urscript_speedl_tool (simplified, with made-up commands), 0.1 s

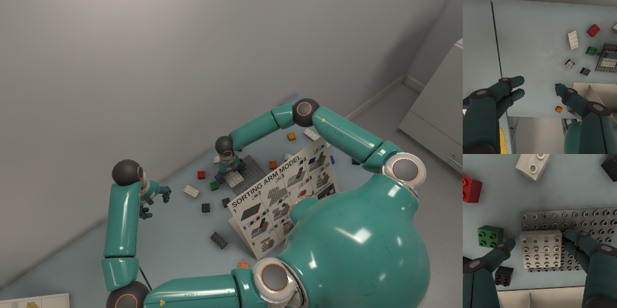R -103 1104 550, 0 100 0, 83 0 56, 79, tips 0 -49 146, 12 47 146, -12 47 146. L -323 867 333, 0 100 0, 81 0 59, 49, tips 0 34 145, 12 -32 146, -12 -32 146. Base. Camera 1932, -8 86 51, 100 9 0

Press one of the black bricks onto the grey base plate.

right: speedl(in_tool([0.000, 0.000, -0.037, 0.00, 0.00, 0.00]), a=5)
right: rq_move(103)
right: set_thumb([0.000, 0.045, 0.000])
right: set_index([0.000, -0.044, 0.000])
right: set_middle([0.000, -0.044, 0.000])
left: speedl(in_tool([0.000, 0.000, 0.000, 0.00, 0.00, 0.00]), a=5)
left: rq_move(155)
left: set_thumb([0.000, 0.000, 0.000])
left: set_index([0.000, 0.000, 0.000])
left: set_middle([0.000, 0.000, 0.000])
set_base([0.000, 0.000, 0.00])
